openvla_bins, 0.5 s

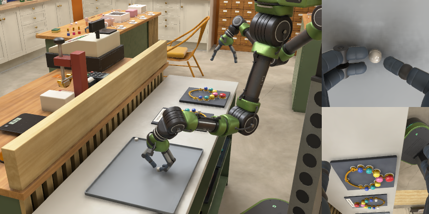R 391 -295 2173, -8 98 17, 95 13 -30, 126, tips 0 -75 146, 12 74 147, -12 74 147. L -8 239 1362, 3 92 40, -89 -16 42, 20, tips 0 19 129, 12 -18 131, -12 -18 130. Base. Camera 1608, 0 -91 -41

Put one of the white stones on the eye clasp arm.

128 128 128 128 128 128 255 128 128 128 128 128 128 128 128 128 128 134 131 128 128 128 40 128 128 128 128 128 128 128 128 128 128 128 128
